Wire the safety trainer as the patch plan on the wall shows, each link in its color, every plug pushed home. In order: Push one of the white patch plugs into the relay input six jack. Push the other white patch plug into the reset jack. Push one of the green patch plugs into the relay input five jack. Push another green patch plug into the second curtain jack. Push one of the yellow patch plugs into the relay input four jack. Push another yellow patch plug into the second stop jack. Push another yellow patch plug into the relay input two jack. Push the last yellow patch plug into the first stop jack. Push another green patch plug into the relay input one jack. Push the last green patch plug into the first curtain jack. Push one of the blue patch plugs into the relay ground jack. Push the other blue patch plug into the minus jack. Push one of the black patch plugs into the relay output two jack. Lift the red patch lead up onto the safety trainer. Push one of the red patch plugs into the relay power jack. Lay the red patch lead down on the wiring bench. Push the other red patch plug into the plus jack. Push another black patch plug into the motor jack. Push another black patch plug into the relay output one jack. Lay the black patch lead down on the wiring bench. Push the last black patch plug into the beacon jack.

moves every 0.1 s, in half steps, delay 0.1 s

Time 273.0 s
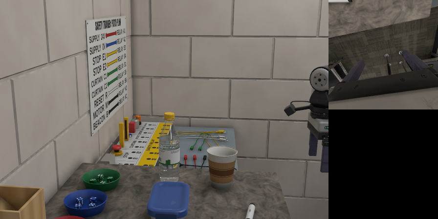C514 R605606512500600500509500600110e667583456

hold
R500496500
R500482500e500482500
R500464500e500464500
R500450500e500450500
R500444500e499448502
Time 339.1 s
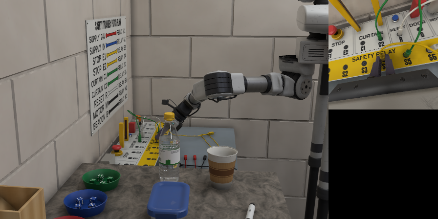C514 R491646687434574509513500599012e546569599

R499518502
R500516500
R497518501e497504505
R497522501
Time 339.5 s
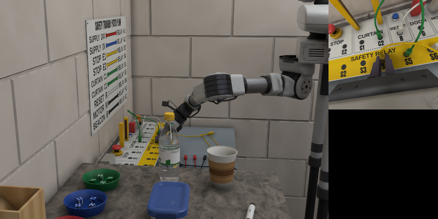C514 R491647687433574509513500599012e546570599

R497522501
R497524501
R497528501
R497504501500500500500
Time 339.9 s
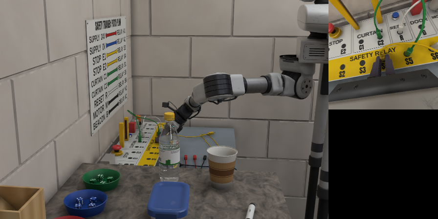C514 R491649687433573509513500599012e546571600

R497504501499500497500
hold
hold
hold
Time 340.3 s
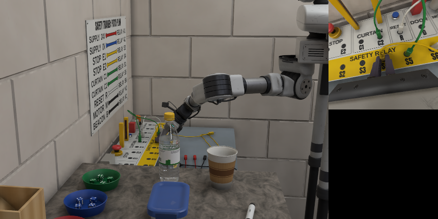C514 R491649687433574509513500599012e546571599

hold
R500502500
hold
hold
hold
R500500500
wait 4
R500500500500500500515
R500500500500500500513
hold
hold
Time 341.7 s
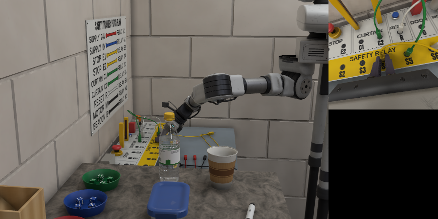C514 R491649687433574509513500599012e546571599

hold
hold
R505496498
R515486497
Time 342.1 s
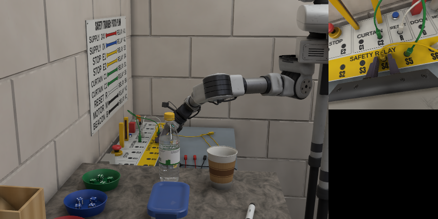C514 R491649687433574509513500599025e546571599

R530468498500498496500
R545450504499494490500e504458502
R556432522498490478500
R566420546497482460500
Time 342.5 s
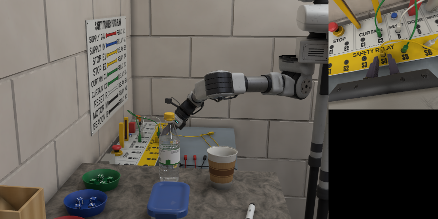C514 R496643686435576508512500599025e547567598

R574422568497474443500
R581436585499470431500e467480589
R583458594505468425500e466506595
R583478594510466423500e469534586
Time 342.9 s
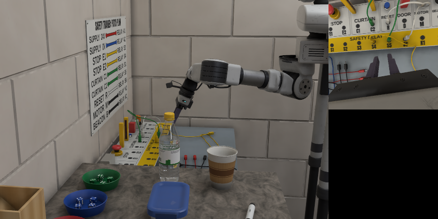C514 R511628698464593499496500600025e543559610

R584498592515466424500e473558574
R584512592519466424500e479580559
R587524591523466426500e486592542
R590542590526466428500e496612523
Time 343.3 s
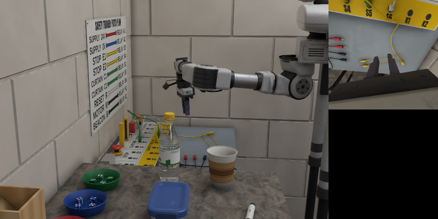C514 R528626717516599505472499596025e537569625

R584560585529468434500e506622510
R574576577528472445500e515628506
R561580563525478459500
R549576548518484471500
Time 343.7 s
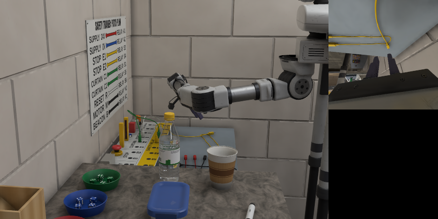C514 R544637734554579530452500588025e538591630

R535562533511490483500
R519546520
R509530509503498499500
R504514502
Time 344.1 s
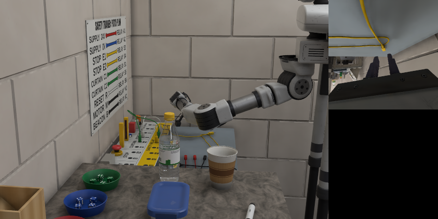C514 R552650741562567540445500584025e542607631

hold
hold
hold
R510506508
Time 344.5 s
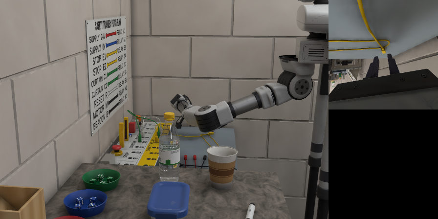C514 R553651741562567541445500583025e542608631

R521514516
R528522520e500506516
R526526519
R520526513
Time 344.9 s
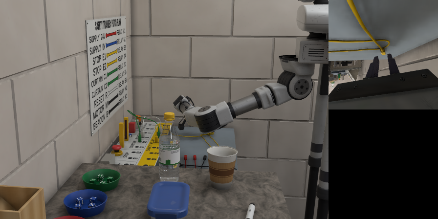C514 R557654744562567541445500583025e542609633

R515522510
R508516507
hold
R500504500
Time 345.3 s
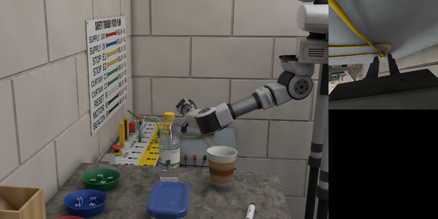C514 R559659746562567541445500583025e543611634

hold
hold
hold
R500500500500500500475
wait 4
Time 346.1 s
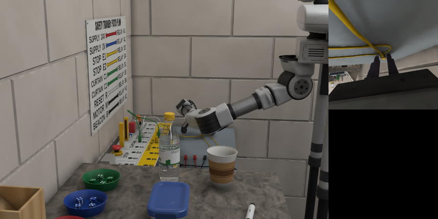C514 R559659746562567541445500583014e543611634

hold
R500492500
R500476500
R494454494499502502500
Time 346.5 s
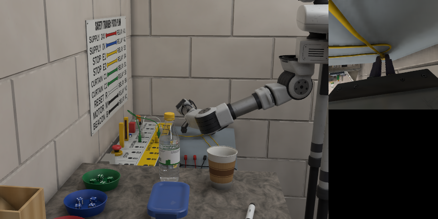C514 R559658746562567541445500583012e543611634

R485436485494504506500e483452493
R466424466491508513500e477428487
R445414447486514522500
R427416430483518532500
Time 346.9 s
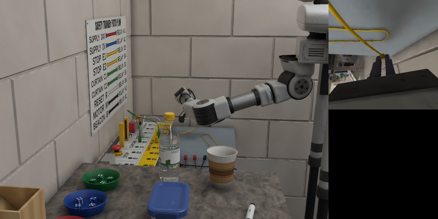C514 R555645742558573536448500585012e540602633

R417424418480520537500
R410436410480520541500e492400468
R406444405479522543500e498404467
R400454399479524546500e506410460
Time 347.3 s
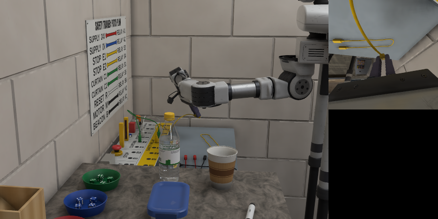C514 R538630725541590519460499592012e537583628

R398462396482526549500e512422454
R395472392484526550500e517436443
R394476394485524551500e523444437
R392482393487524552500e529452431
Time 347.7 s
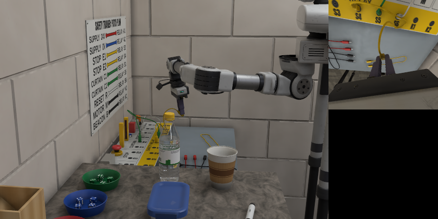C514 R517623704510599503477500597012e539567618

R390486392491524554500e534468421
R392492393493524553500e540480415
R396502395496524553500e545494410
R399514397498522549500e547506414
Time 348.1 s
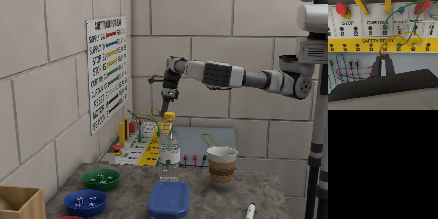C514 R495620683473596499494500600012e546560603

R403528399500520546500e548524417
R408544406502518542500e546540425
R414558416502518538500
R433570438502514529500
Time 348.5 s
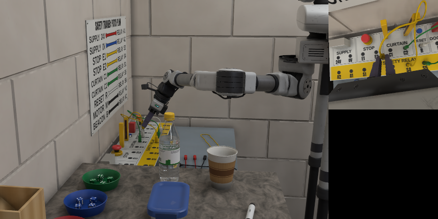C514 R476627663445584504508500600012e555564586

R458576463502508517500
R479568484502504508500e505546491
R494552494e498528499
R499532497
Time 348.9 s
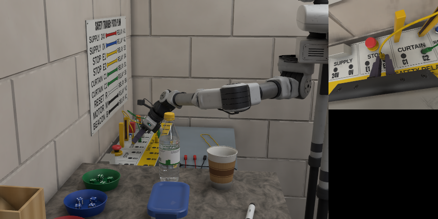C514 R468640656437577508514500599012e559575580

hold
hold
hold
R499502502
R501506503
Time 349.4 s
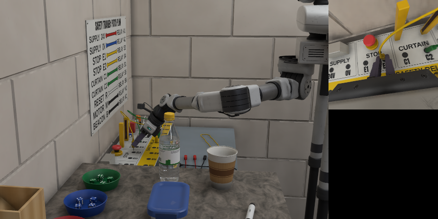C514 R468643655437577508513500599012e558577580

R501510503
R502512501
R502512501
R502512501
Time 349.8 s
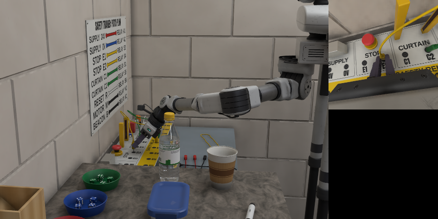C514 R468645656437577508513500599012e558578581

R502514501
R502518501
R501518503
R501516503
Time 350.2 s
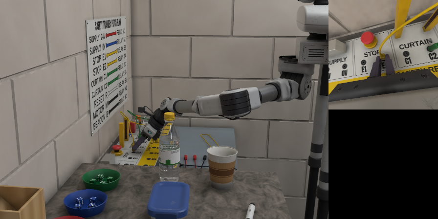C514 R468647655436577508513500599012e558580581

R499520502
R499524502501500498500
R499524502
R499524502
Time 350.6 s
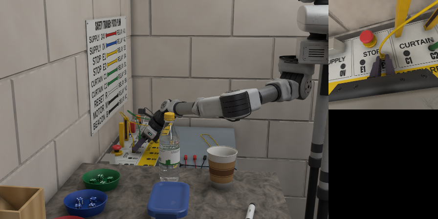C514 R468648655436576508513500599012e558582581

R499528502
R499534502e497510505
R497504501501500498500e500500500
R497504501500500496500
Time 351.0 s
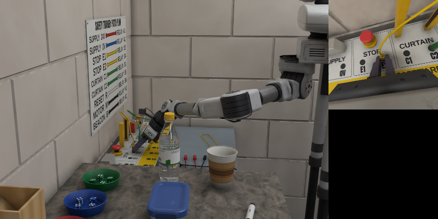C514 R468648655435575508513500599012e559582581

hold
hold
hold
hold
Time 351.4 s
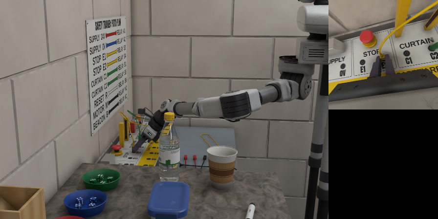C514 R468648655436577508513500599012e559582581

R500502500
hold
hold
hold
R500500500
hold
hold
hold
R500500500500500500515
R500500500500500500513
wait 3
